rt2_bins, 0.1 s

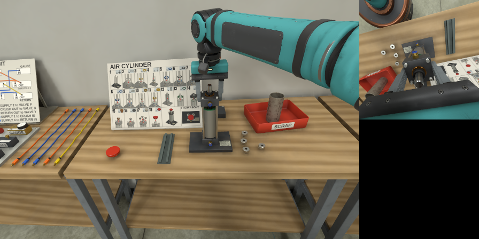R 580 138 207, 0 0 -100, 25 97 0, 59. Base. Camera -18 317 539, 83 -10 -56, -17 -98 -9

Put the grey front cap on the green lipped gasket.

0 128 128 125 128 128 128 140 128 128 128
